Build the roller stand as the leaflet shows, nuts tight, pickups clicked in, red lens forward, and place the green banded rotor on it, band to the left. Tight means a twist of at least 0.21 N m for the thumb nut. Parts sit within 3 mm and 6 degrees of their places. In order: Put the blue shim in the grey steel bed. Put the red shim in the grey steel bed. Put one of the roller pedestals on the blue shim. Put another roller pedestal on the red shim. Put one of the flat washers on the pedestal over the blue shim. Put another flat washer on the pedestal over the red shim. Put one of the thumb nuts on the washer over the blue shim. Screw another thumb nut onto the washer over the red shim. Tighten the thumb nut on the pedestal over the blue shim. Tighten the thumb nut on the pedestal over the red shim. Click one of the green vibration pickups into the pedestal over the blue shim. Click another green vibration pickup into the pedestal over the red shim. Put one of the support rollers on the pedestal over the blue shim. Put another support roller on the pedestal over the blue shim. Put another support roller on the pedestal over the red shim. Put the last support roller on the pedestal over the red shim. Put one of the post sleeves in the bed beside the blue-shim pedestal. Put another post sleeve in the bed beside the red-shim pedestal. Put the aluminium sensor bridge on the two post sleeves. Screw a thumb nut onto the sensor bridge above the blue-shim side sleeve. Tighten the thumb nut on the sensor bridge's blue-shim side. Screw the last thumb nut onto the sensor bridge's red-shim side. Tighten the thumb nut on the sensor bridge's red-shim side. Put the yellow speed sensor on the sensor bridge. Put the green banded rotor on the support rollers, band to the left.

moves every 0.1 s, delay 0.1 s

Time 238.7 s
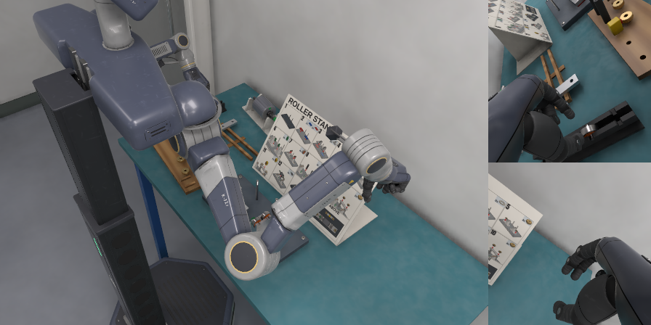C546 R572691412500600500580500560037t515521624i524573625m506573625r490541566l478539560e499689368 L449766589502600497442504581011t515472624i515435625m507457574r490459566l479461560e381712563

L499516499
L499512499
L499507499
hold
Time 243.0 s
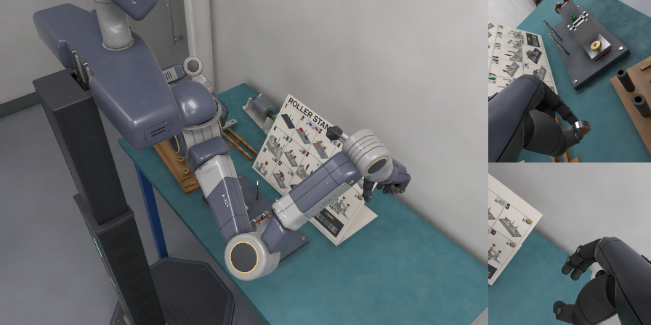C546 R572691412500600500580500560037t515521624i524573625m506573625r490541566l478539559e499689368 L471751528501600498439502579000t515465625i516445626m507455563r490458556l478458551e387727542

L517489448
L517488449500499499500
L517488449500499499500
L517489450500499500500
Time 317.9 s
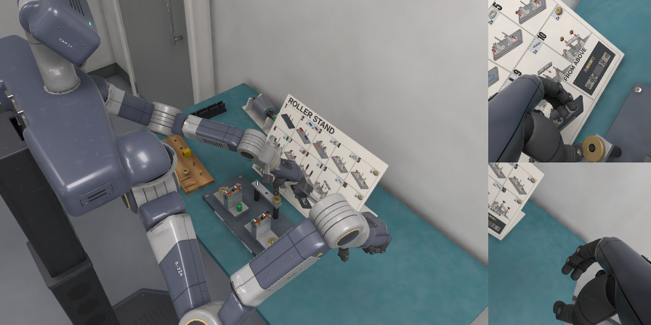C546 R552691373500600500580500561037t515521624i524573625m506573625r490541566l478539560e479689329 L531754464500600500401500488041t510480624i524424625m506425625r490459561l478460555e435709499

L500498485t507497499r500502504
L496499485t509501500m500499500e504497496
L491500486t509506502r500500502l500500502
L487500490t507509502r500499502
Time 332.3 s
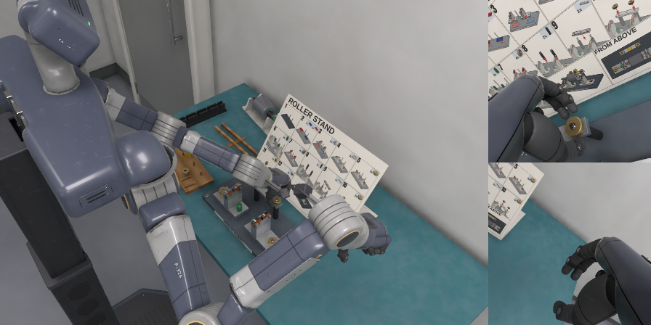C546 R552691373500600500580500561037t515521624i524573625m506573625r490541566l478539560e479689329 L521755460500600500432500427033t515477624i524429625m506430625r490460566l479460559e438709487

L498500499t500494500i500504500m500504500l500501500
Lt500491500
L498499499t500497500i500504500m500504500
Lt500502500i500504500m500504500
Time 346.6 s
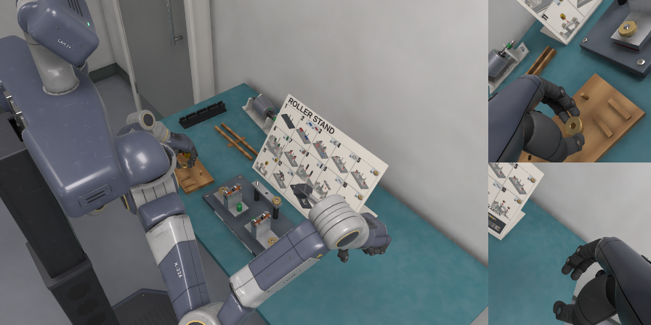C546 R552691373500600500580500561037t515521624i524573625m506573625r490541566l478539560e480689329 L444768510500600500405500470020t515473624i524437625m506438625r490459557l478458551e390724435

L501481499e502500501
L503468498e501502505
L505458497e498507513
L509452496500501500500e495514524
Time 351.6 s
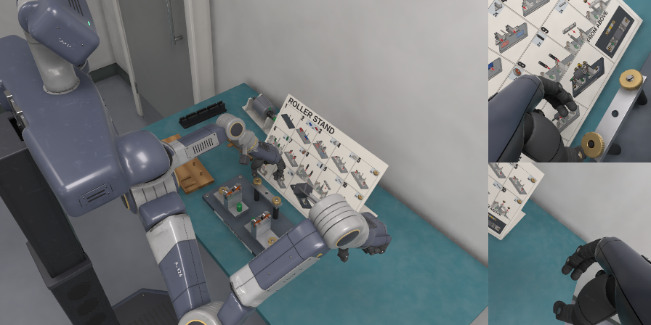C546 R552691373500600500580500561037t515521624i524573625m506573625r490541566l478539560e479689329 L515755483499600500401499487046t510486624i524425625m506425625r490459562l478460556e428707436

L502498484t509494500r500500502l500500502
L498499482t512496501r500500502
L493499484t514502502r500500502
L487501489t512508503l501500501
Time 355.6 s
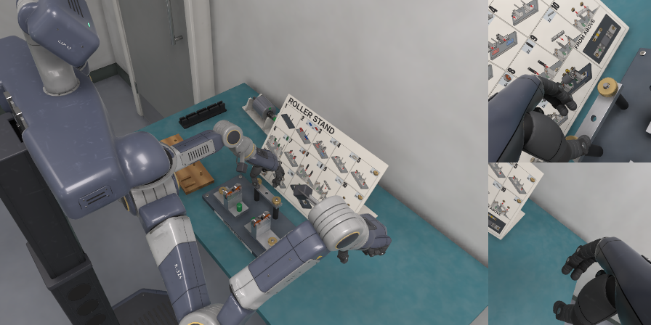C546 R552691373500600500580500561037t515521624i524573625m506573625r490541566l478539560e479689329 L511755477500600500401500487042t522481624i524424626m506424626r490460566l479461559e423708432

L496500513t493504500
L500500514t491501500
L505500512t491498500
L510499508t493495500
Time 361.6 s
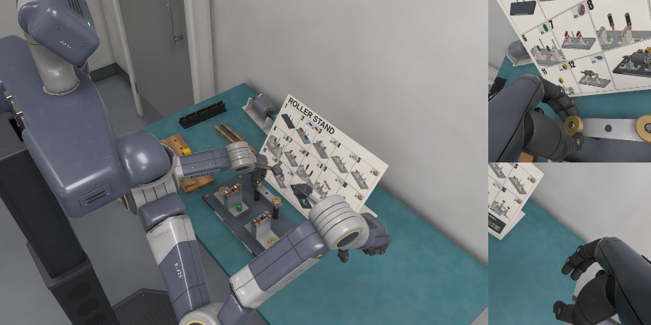C546 R552691373500600500580500561037t515521624i524573625m506573625r490541566l478539560e479689329 L506755478500600500461500408018t515470624i523436625m505436625r490460563l479461558e422701424

L496498497501502500500t505461480i497521492m500519491r500500497l501499497
L496498497501512500500t504464482i497521492
L496499498500523500500t503468486i497519493m500517492r500500497l500500498
L496499498499529500500t502473488i498516494m499515493r500499497l500500498e488508499
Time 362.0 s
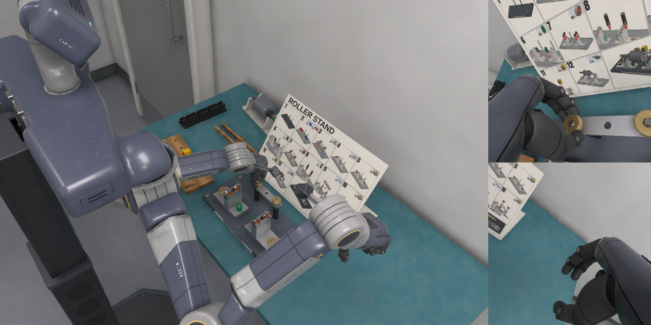C546 R552691373500600500580500561037t515521624i524573625m506573625r490541566l478539560e479689329 L506755478500600501446501416018t516468624i524435625m506435625r490460560l479460555e419702423

L496499499500530500500t501477491i498514495m500512495l500500498
L496499499500530500500t500481493i498513496m501511495r500499498l500499498
L496499500500529500500t499483494r500499498l500499498
L496499500500529500500i497514496
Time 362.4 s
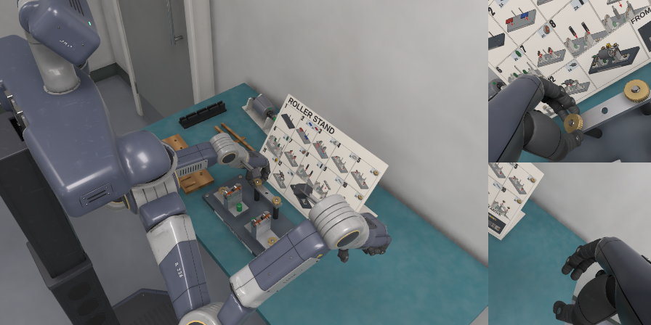C546 R552691373500600500580500561037t515521624i524573625m506573625r490541566l478539560e479689329 L506755478501600501416501446019t516468624i524434626m506434625r490459557l478459552e416706425

L496499500500530500500t500480493i497515495m499513494r500499499l500499499
L496499501500530501500t501476491i497517494m499515493r500499499
L496499501500530501500t502473488i497519493m499517492
L496499502499530500500t502471487i497521492m500518492
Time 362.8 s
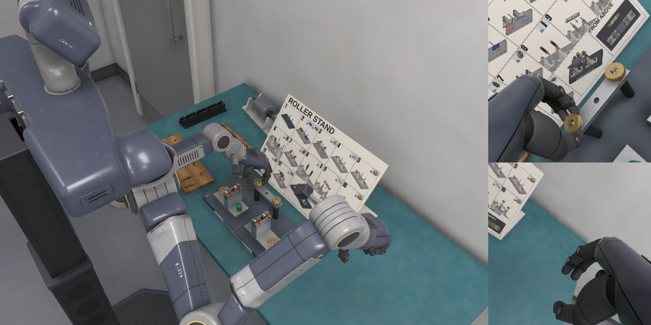C546 R552691373500600500580500561037t515521624i524573625m506573625r490541566l478539560e479689329 L506755478500600501402500482018t516468624i524435625m506435625r490458556l478458551e417711432

L496499502499529500500t502470487
L496499502500525500500t502470486
L496498502500521500500t502471487e520490506
L496498503500516500500t501474489i496518494m499517493e534461486
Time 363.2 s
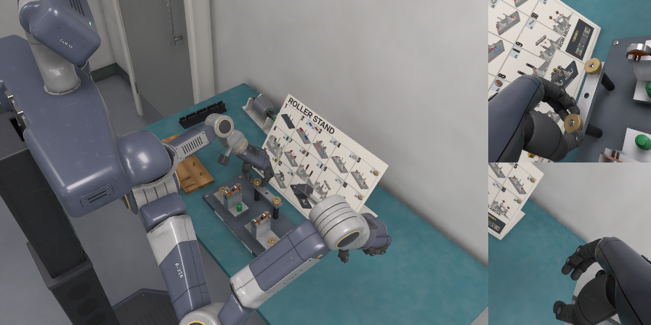C546 R552691373500600500580500561037t515521624i524573625m506573625r490541566l478539560e479689329 L505755479500600501402500521018t516467623i525435625m507434625r490457556l478458551e424712438

L496499501500509500500t501476490m499517493e530459483
Lt500477491i496518494m499516494e514479493
Lt501478491i497517494m499515493
Lt501479492i498516495m499515494
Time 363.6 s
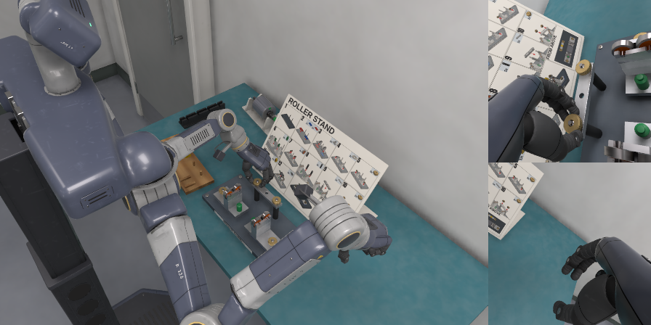C546 R552691373500600500580500561037t515521624i524573625m506573625r490541566l478539560e479689329 L506755479501600500405501532018t515468624i524435625m506434625r490457556l478458551e431701433

Lt501480493
Lt501479492
Lt501483494i497513496m500512495
L498498501500497501500t500493498i499505498m500505498
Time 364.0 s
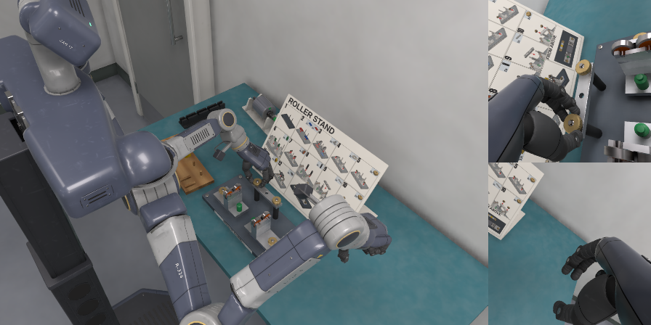C546 R552691373500600500580500561037t515521624i524573625m506573625r490541566l478539560e479689329 L505755479500600500405500531018t515468624i525435626m505434625r490457556l478458551e431701433

L499498501500492501500t500501500i500499500m500499500e495504499
L499498501500476501500t500501500i500498500m500498500e484506489
L499498501501460500500t500502500i500497500m500497500
L499498500501454500500t500503500i500496500m500496500
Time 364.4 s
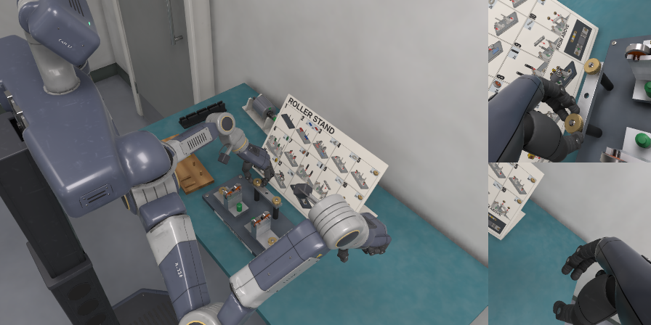C546 R552691373500600500580500561037t515521624i524573625m506573625r490541566l478539560e479689329 L505755479499600500401499489025t515471624i525431626m505431625r490457556l478458551e425701428

L499499499500456500500t500507500i499496500r500502503l500501501
L499500499500460500500i499498500m501499500r500502506l501502505
L500500499501465500500m501500500r500501505l500501504
L500499499501467500500i499501500r500500503l501502504e497497496
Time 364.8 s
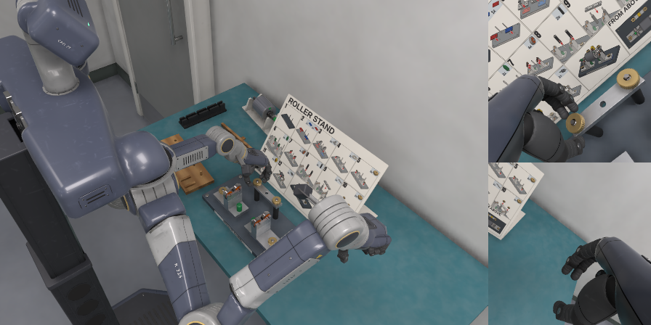C546 R552691373500600500580500561037t515521624i524573625m506573625r490541566l478539560e479689329 L506755479499600499423499437033t515477624i524428626m506429625r490459561l478460555e423692419

L500499499500467500500r500500502l501502503e494517507
L499499500500464500500r500500502l501501503e498524515
L498499501500461500500r500500502e507519519
L498500501500470500500r500500502e510511516
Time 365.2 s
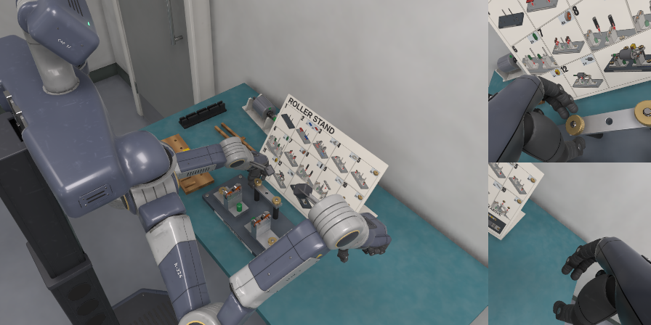C546 R552691373500600500580500561037t515521624i524573625m506573625r490541566l478539560e479689329 L506754479500600499465499406033t515477624i524429626m506429625r490459564l479461558e422699423

L499500501500486500500r500500502l500500501
Lr500500502
hold
Li500502500m500501500
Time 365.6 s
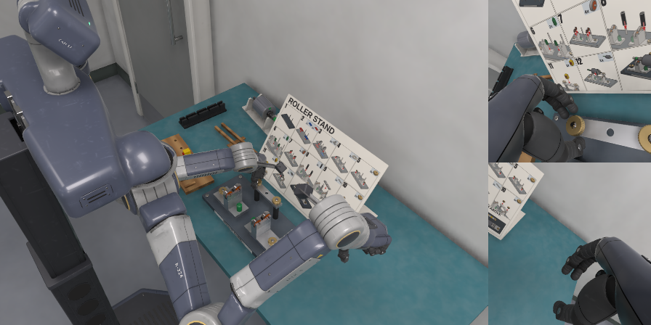C546 R552691373500600500580500561037t515521624i524573625m506573625r490541566l478539560e479689329 L506755479499600499472499404033t515477624i524429626m506429625r490459566l479461559e424700425

Lt500492501i500506500m500505500
L500500499501501499500t500491501i500506500m500505500
Lt500496500i500506500m500505500
Lt501498499i500502499m500501499
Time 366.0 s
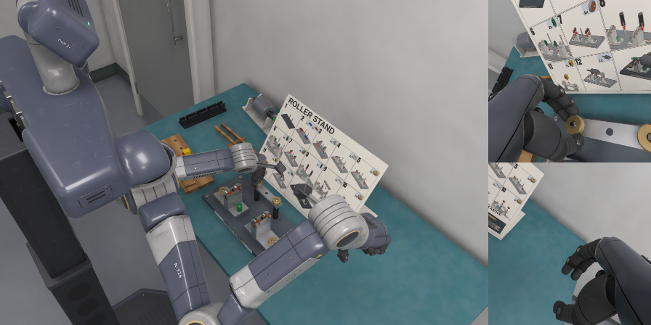C546 R552691373500600500580500561037t515521624i524573625m506573625r490541566l478539560e479689329 L506755478500600500471500404023t514472625i524434626m506434626r490459566l479461559e423701425

L499499498t503482494i499510497m500508497r500500498l500499499
L498500495t505467486i498516494m499514493r500500497l501499498
L497499495500507500500t506459479i497522491m499519490l501500497
L497499496499518500500i496524490m499520490r500500497l501500497
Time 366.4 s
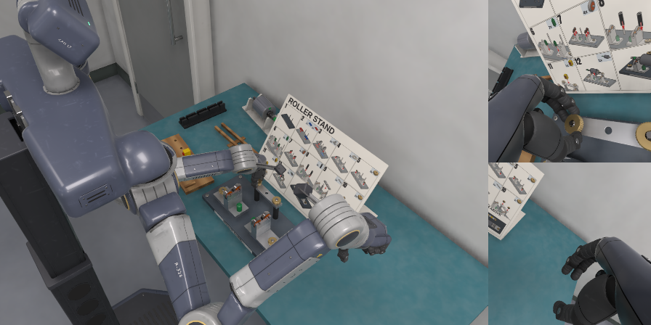C546 R552691373500600500580500561037t515521624i524573625m506573625r490541566l478539560e479689329 L506755478500600501467501406018t514468623i525434626m505435625r490459563l479461557e422701425

L497499497499525500500t507462480i495525490m500521490r500500497
L497499498500527500500t506463481i495525490r500500497l500500498
L497499498500527500500t504465483i497525490m500520491r500500497l500500498
L497499497500527500500t502467485i498525491m499518492l500499498
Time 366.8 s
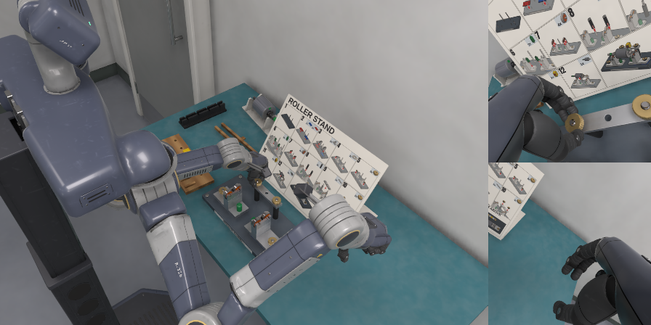C546 R552691373500600500580500561037t515521624i524573625m506573625r490541566l478539560e479689329 L505755478500600500435500424018t517468623i523433626m507436624r491460560l479461554e417703423

L497499497500527500500t501470487i498521493m499516493r500499497l500499498e494509504
L497499498500528500500t500474489i496519494m500514494
L497499498499528500500t500477491i497517494m499513495r499499498l500499499
L497499499499527500500t500480492m499512495r499499499l500499499
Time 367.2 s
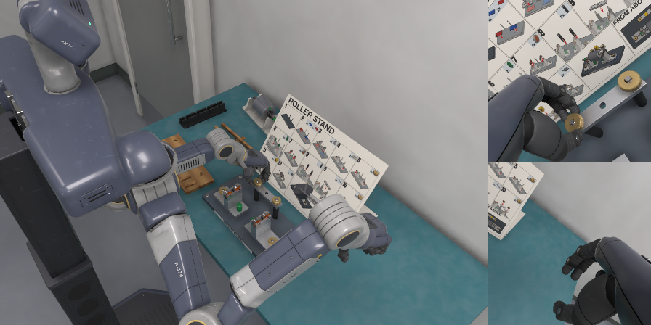C546 R552691373500600500580500561037t515521624i524573625m506573625r490541566l478539560e479689329 L505755478500600501410500456018t516467623i525434626m506435625r490459557l479460552e415708426

L497499499500527500500t500481493
L497499499500527500500m500513495r500499499l500499499
L496499500500527500500t502476491i496518494m500515494r500499499
L496499501500528500500t503474489i496519493m500516493
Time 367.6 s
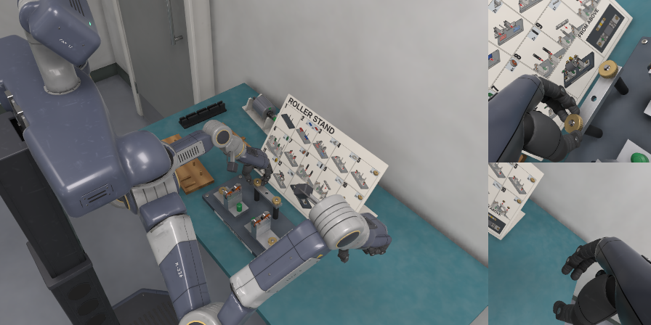C546 R552691373500600500580500561037t515521624i524573625m506573625r490541566l478539560e479689329 L505755478500600501400501494018t514468623i525434625m505435625r490458556l478458551e418712433

L496499500499521501500t503472489i496520493m500517493
Lt503472488
L496499500500503500500i497521492m501517492
hold
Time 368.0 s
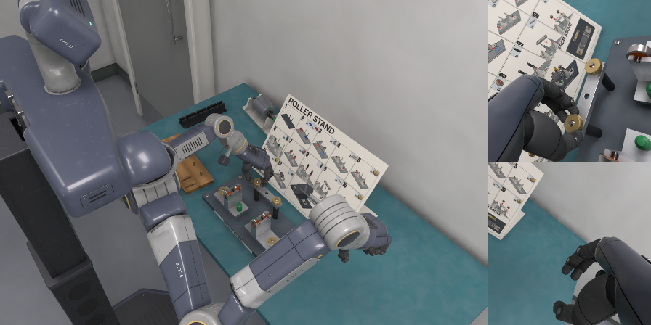C546 R552691373500600500580500561037t515521624i524573625m506573625r490541566l478539560e479689329 L505755479500600501401500513018t515467623i524434626m505435625r490457556l478458551e420713437

L496499500500500500500t502473489i497520493m501516493
Lt502475490i497519493m500515493
L498499499499498500500t501488496i498509497m500507497
L501499499499495500500t501500500i500499500m500500501
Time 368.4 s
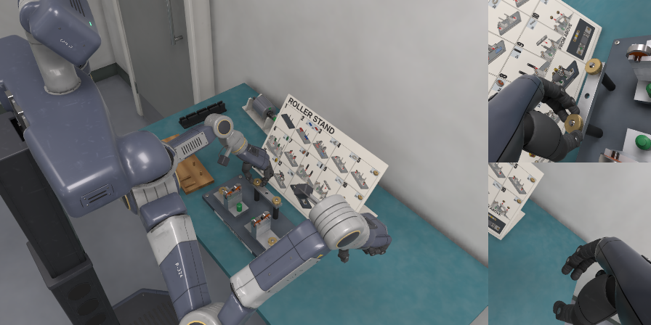C546 R552691373500600500580500561037t515521624i524573625m506573625r490541566l478539560e479689329 L506755479500600501401500511018t515468624i525435625m505435625r490457556l478458551e420713436

L501499499500484500500t500501500i500498500m500498500
L500499499500468500500t500501500i500497500m500497500
L500499499500459500500t500502499i500496500m500496499e490486475
L500499499500457500500t501505500i499496500m500495500r500501502l500501502
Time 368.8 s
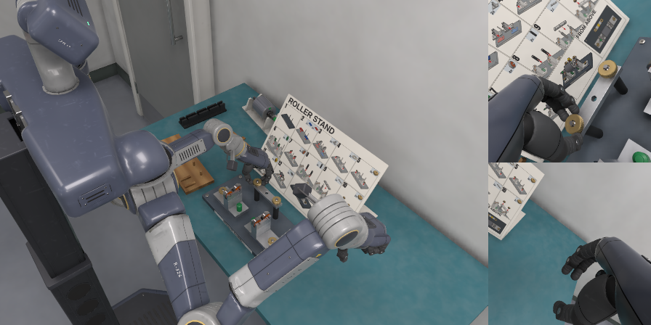C546 R552691373500600500580500561037t515521624i524573625m506573625r490541566l478539560e479689329 L506755478500600500407500463027t514472624i525430625m505431625r490457556l478458551e417709429

L500499500500457500500t501506500i499498500m501497500r500501504l500501503
L499499500500457500500t501504501r500503505l501502506e506482487
L499499500500457500500r500501506l500501504
L499499501501455500500r500500504l500500503
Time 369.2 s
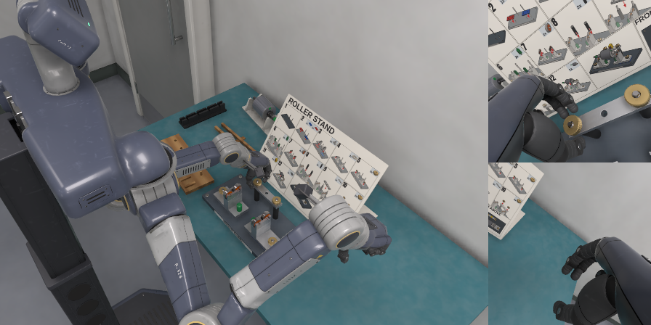C546 R552691373500600500580500561037t515521624i524573625m506573625r490541566l478539560e479689329 L506755478500600499447499415033t515477624i524429625m506429625r490460562l478460556e419702423

L499498501501463499500r500499503l500500502
L499498502501481499500r500500502
Lr500500502
Ll501500501
